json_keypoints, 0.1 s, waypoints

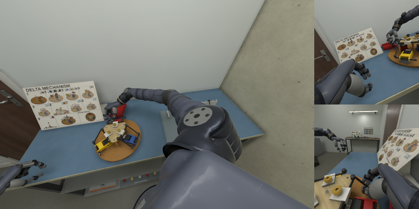R 592 -230 91, -24 59 -77, 80 57 18, 7, tips 15 36 124, 24 58 125, 6 58 126, -10 40 66, -22 39 60. L 611 144 101, -1 -47 -88, -68 65 -34, 16, tips 15 -31 124, 24 -62 125, 6 -63 126, -10 -40 66, -21 -39 59. Base. Head -55 46. Camera 96 -67 666, 40 -57 -72, -82 -57 0
{"right": {"points": [621.2, -300.2, 183.9, 581.3, -237.5, 88.7, 603.0, -222.0, 93.7], "thumb": [15.1, 35.5, 124.5], "index": [23.8, 57.7, 125.4], "middle": [5.9, 57.6, 125.7], "ring": [-10.0, 40.2, 65.7], "little": [-21.6, 38.6, 59.8]}, "left": {"points": [612.1, 200.3, 206.9, 599.0, 155.8, 94.8, 623.6, 132.3, 107.0], "thumb": [15.2, -31.4, 124.2], "index": [23.7, -62.4, 125.2], "middle": [6.0, -62.7, 125.5], "ring": [-9.9, -40.4, 66.1], "little": [-21.5, -39.1, 59.3]}, "base": [0.0, 0.0, 0.000], "head": [-0.968, 0.798]}

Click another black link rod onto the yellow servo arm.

{"right": {"points": [621.4, -299.5, 184.6, 584.2, -235.6, 89.5, 600.1, -224.0, 93.2], "thumb": [15.1, 40.4, 124.5], "index": [23.8, 52.9, 125.4], "middle": [5.9, 53.6, 125.6], "ring": [-10.1, 40.1, 65.8], "little": [-21.1, 39.1, 59.3]}, "left": {"points": [610.7, 200.4, 207.6, 598.2, 156.5, 95.1, 623.7, 132.3, 107.9], "thumb": [15.2, -30.0, 124.7], "index": [23.7, -63.1, 124.9], "middle": [6.9, -63.2, 125.7], "ring": [-10.1, -40.4, 65.7], "little": [-20.9, -38.2, 58.5]}, "base": [-0.1, 0.0, 0.000], "head": [-0.960, 0.799]}
